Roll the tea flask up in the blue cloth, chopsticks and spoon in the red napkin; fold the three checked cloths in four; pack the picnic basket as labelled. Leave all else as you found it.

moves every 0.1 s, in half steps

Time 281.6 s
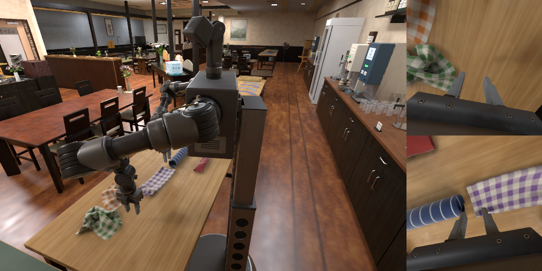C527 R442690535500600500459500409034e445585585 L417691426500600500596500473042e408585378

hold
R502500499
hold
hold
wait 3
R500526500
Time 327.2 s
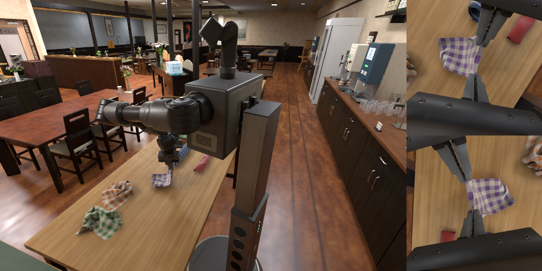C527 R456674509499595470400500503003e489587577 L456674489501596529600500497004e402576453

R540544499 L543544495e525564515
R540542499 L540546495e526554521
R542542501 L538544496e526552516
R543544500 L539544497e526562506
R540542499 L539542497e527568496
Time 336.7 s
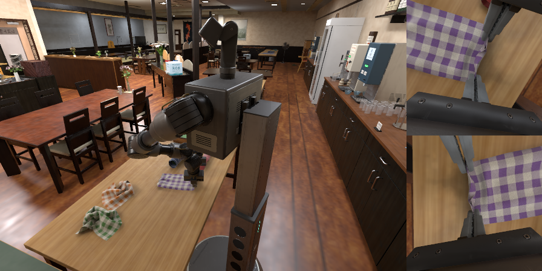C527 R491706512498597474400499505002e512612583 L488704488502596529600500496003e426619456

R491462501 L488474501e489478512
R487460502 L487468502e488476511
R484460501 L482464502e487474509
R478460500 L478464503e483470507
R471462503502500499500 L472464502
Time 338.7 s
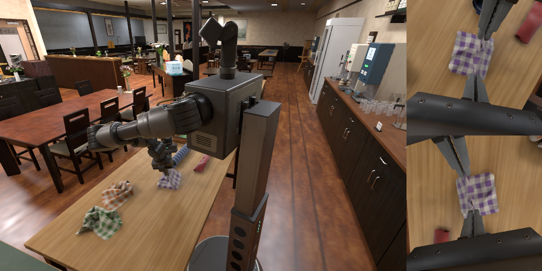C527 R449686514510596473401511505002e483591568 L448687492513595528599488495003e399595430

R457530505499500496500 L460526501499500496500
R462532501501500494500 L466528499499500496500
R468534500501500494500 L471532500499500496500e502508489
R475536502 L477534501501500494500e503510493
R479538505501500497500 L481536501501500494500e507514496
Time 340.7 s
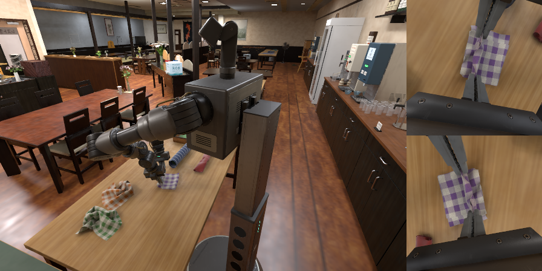C527 R439700515517595473402519505002e475599548 L439700492521594528598480494003e400600426

R527462496499500503500 L523464499501500504500
R529466497501500504500 L525466498
R532468497499500506500 L532468497501500504500
R537472497499500506500e525484551 L538472499499500506500
R541472496499500506500 L543474500500500507500
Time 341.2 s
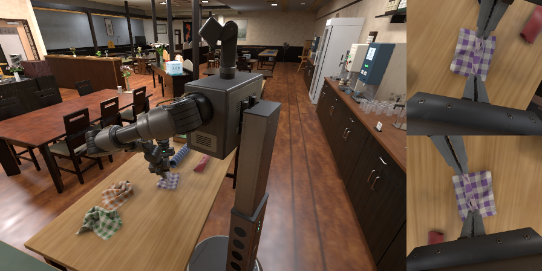C527 R446691515513596474401515505002e481595563 L446691491517594528599484495003e399597428

R544474497501500504500 L543476500502500506500e505492533
R544476497499500506500 L542476498501500504500e506492534
R535480498 L535480498501500504500
R523488499499500503500 L523486499
R504498499500500500500 L507498500
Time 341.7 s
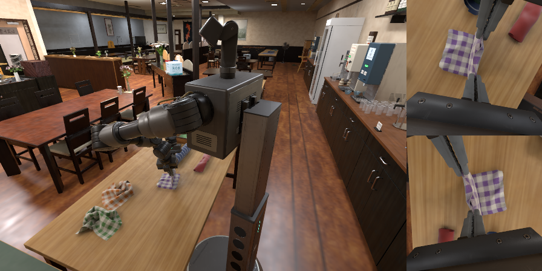C527 R455686514509596473401511505002e487593573 L455686491512595529599489495003e401596435

R487508499501500497500 L488508501499500498500
R474518501499500496500 L476518500499500496500
R468526503501500494500 L467522501498500494500
R466530504500500493500 L464524500500500493500
R467528501500500493500 L467524501500500493500
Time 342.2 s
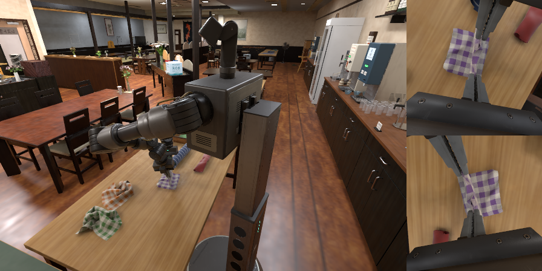C527 R450691515513595473401515505002e483595566 L450690491516595528599485495003e400597430

R471526500499500496500 L471526500
R474524501501500497500 L471526500499500496500
R479526502501500497500 L477526499499500496500
R482526502501500497500 L483526500
R484524501501500497500 L486526500501500497500
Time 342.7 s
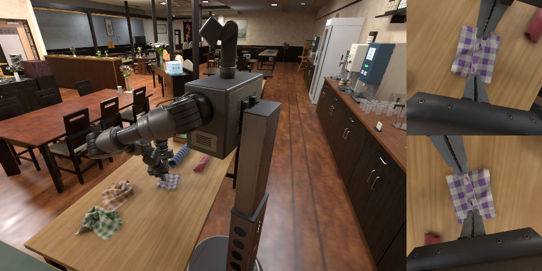C527 R443697515517595473402519505002e478598556 L443697491520594528598481495003e400600426

R485524503501500497500 L484528501501500497500
R488524501501500497500 L487526502501500497500
R490522500 L491522501
R494520499 L496518501e503506505
R497518499500500500500 L498516501e503504508
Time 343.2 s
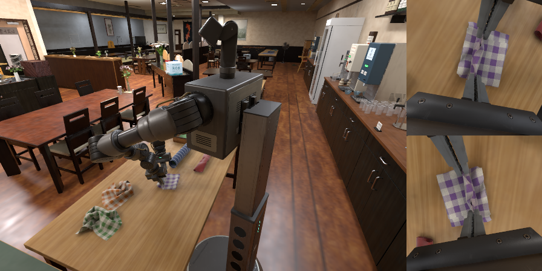C527 R440703515518595473402520505002e476601547 L440703491521594528598479495003e401603426

R499514498 L499512503
R498510501 L500510500
L500506500
R500502500
hold
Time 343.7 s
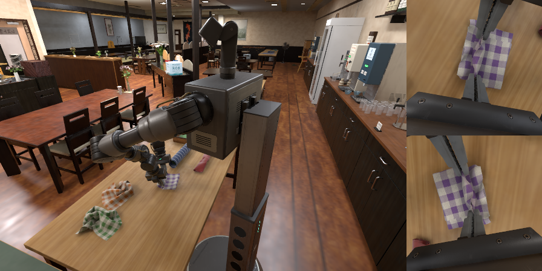C527 R440706515518595473402520505002e476603545 L440705492521594528598479495003e402604427

hold
hold
R500500500499500503515 L499500498499500503505
R497502499500500507510 L497500499500500507509
R496502501502500513500 L496502501502500513500
R494502502502500518517 L496502501502500518515
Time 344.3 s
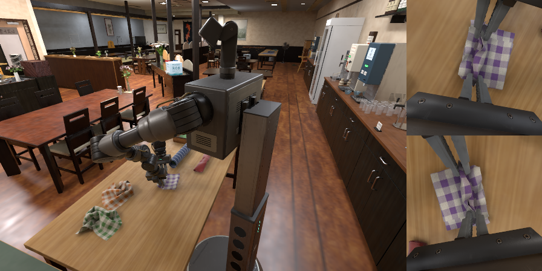C527 R440706515515595473402517505009e478603549 L440705492518594528598483495010e402604427

R494502502501500519500 L496502501501500519500
R493500500499500520508 L494502502501500519500
R490502500501500519500 L489502502502500521500
R484502501502500521500 L484502501502500521503
R478504503502500521500 L477504501501500519500
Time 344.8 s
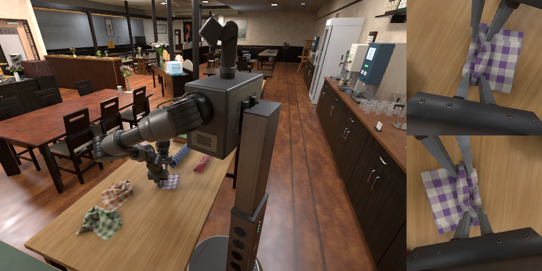C527 R437706515497597475400498505020e483604558 L437706492500596530600502495021e403605429

R473502504501500519500 L474504501501500519500
R472502502500500517505 L472502502500500517500
R471502503500500514500 L472502502500500514500
R471502503501500509497 L471500503501500509500e498492504
R471500503502500506490 L471498500502500506503
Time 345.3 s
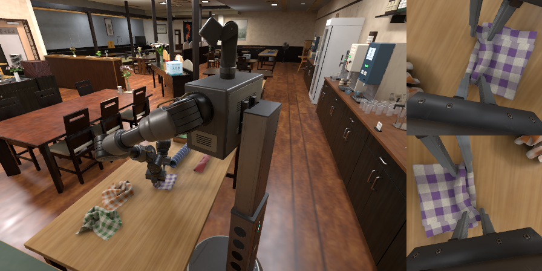C527 R431707516485596475401485505025e484605560 L431707492488595530599514494021e403605431

R476494500501500504500 L474492501501500504500
R480486499501500504509 L480486499501500504506
R486476500 L487476502
R494470502500502500514 L494470502500500500508
R505466504499502496500 L503466498499500496500
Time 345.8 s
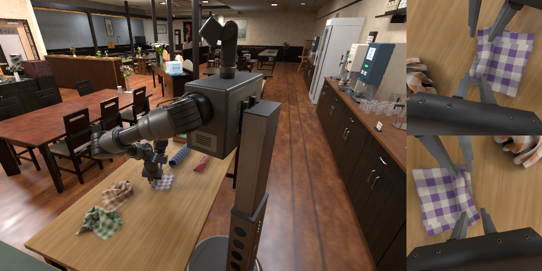C527 R425703516482595475402483505029e483603559 L425702492485594530598517495029e401601429

R512462507498500494500e495468521 L513462491500500493500
R521462510498500489500 L522462485499500488500
R531462513500500486504 L526462482498500487503e485474488
R533458514499500484500 L530462480497500485500e487472487
R532460515499498484500 L531464481499500484500e488476486
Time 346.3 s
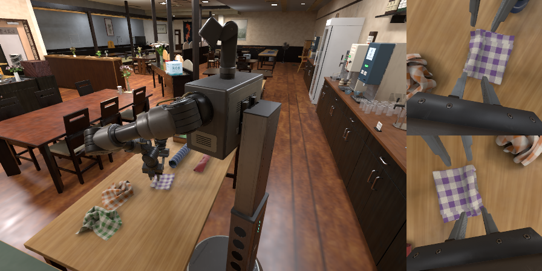C527 R431693519491596475400492506033e482595565 L431693489495595529600507494032e398595426

R527468511500500486500 L524470486500500486500
R520478508499500488500 L518478488499500491500
R511486502 L508488494499500496500
L503496498
hold
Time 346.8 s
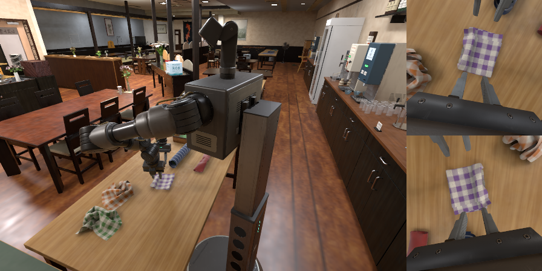C527 R435688521498597474400500505033e482591567 L434688486501596529600500495032e396592424

hold
hold
R507518486501500502491 L506518505500500500492
R514536474501500504483 L512534514499500503484
R516546470 L517544518499500506500
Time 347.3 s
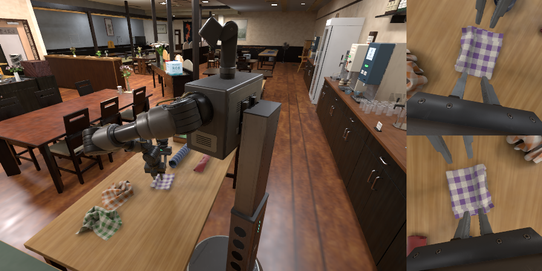C527 R437691518497597475400499505019e483594566 L436691488501596529600501495032e398595425

R514544471499500506490 L520542518500500507477
R516544470499500506500 L520542518
R517542472501500504500 L514540517501500504500
R509532482 L508534512
R503522493501500502500 L502524503501500502500e509512506
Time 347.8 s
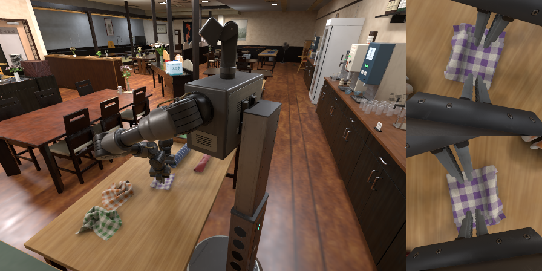C527 R440702511494596474400495505009e484602563 L440702492497596529600505495007e403604431

R499518498 L500518500
R500518500 L499518498
R500518500 L499518498
R501518502 L499518498
R500518500 L502518499
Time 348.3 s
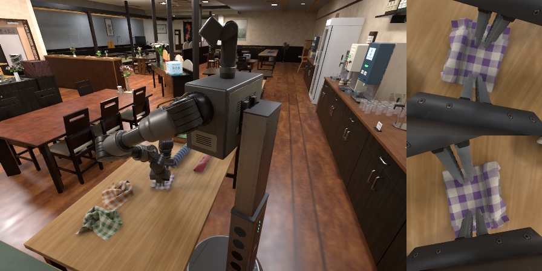C527 R440707511494596475400495505009e485605560 L439706492497596529600505495007e404606431

R498516501500500500509 L502516499500500500510
R496510501 L496508501
R493504500500500500518 L491502501500500500519
R490502500 L488500501
R490502500500500500510 L488500501500500500509
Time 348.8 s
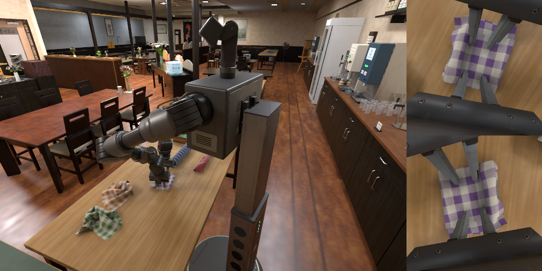C527 R438709511494596474400495505033e484606558 L438709492497596529600505494034e405607430

R490502500 L488500501
R490502500500500500510 L489500502500500500510
R488502501 L488500503
R489502502500500500509 L489500502500500500509
R487502502 L488500501
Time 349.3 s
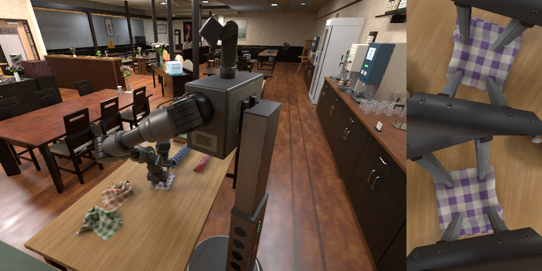C527 R436708511494596474400495505055e483606556 L435708492497596529600505494055e404607430

R487502502501500502510 L488500501500500500510
R487502502 L487500502
R488502501500500500509 L488502501500500500509
R488502501 L488502501
R488502501501500502510 L487502499500500500510
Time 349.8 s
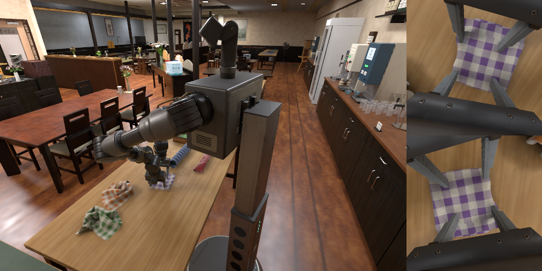C527 R432708511494596474400495505081e481606553 L432708492497596529600505495081e403606429

R488502501 L486500500
R488500501 L490498500
R491488501 L493486500e493486504
R495474503 L497472499e488478503
R499464503 L501464502e488476501
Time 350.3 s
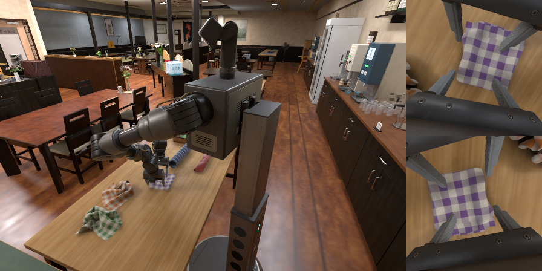C527 R430705512493597475400495505084e480604553 L430705492497596529600505494084e402603429

R502462503500500500494 L503462501500500500494e490476500
R507460510499500498500 L505460494
R509458520498500497488 L510460486501500497490
R510458529498500494500 L512458482498500494500
R509456528499500496494 L510456483498500494494
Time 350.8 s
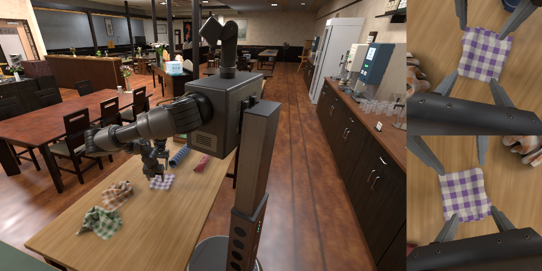C527 R432694516496597474400497505066e481597561 L432694490499596529600502494066e399597426

R512458528499500496500e501464530 L510456483499500496500
R512460525499500496500 L510460483499500496500
R507474517499500496500 L507474488
R503490505
L500500500
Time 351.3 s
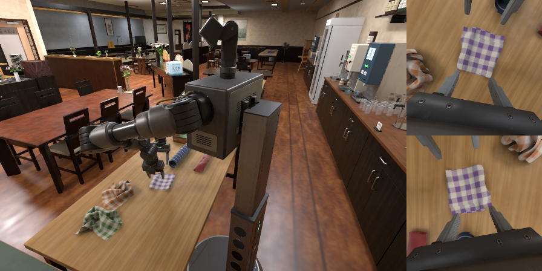C527 R434688520498597474400500505066e481591566 L434687487502596529600500495066e396592423

hold
hold
hold
B499500500
B491500500
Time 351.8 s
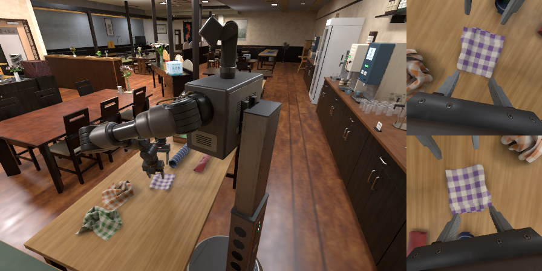C527 R434688521498597474400500505066e482591566 L434687487502596529600500495066e396592424

B477500500
B463500500
B452500500
B446500500
B446500501
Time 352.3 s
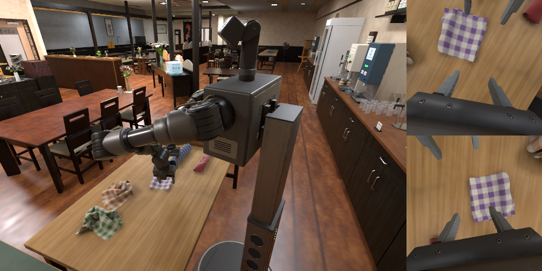C527 R454687507498597474400500505066e498591555 L454687473501596529600500495066e413592412

B451500501
B463500501
B478500500
B492500501
B499500507
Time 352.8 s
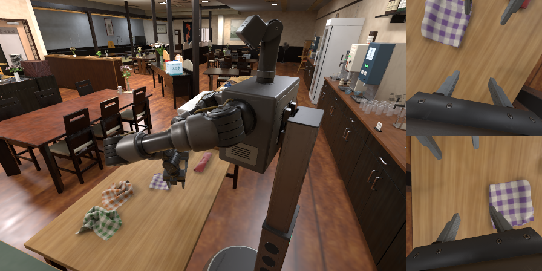C527 R465688499498597474400500505066e512591545 L465687465501596529600500495066e428592402

B501500516
B501500526
R501498494 B500500535
L501498494 B500500544
B500500551
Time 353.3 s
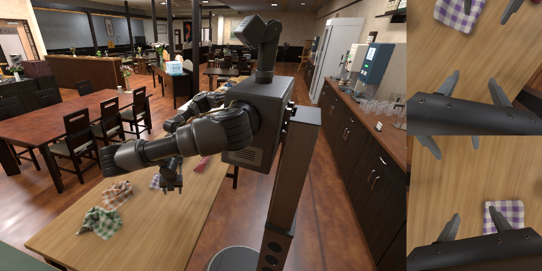C527 R457688486502597474400500492066e500591539 L461687452498596529600500508066e431592388

R497500499 B500500558
B500500565
B500500570
R502498496 L501500497 B500500574
B500500577
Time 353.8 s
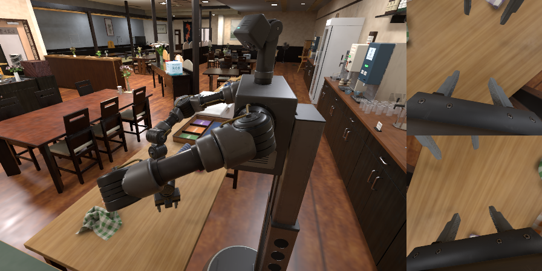C527 R447688456509597475406500467066e476591519 L459687425490596527594500533066e446592356

B500500579
B500500581
B500500582
B500500581
B500500578
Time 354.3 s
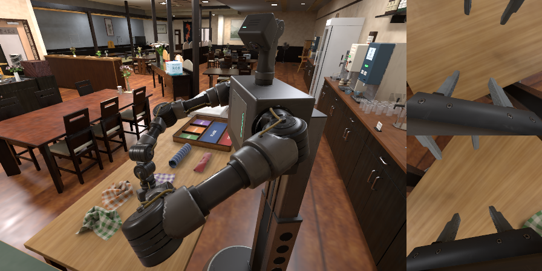C527 R445688419516597479420500440066e454591488 L466688393483596523580500560066e475592323

B500500574
B500500571
B500500565
B500500558
B500500551
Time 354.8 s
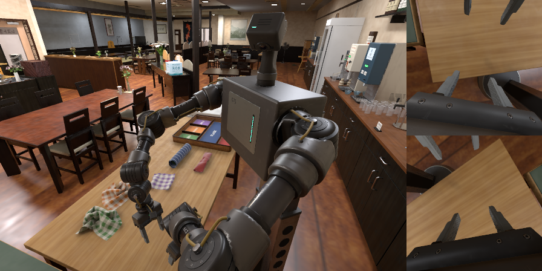C527 R451688392520597483435500424066e444591457 L478687371478596519565500576066e506592303

B500500543
R499500503 B500500534
L499500503 B500500526
B500500516
R498500504 L498500504
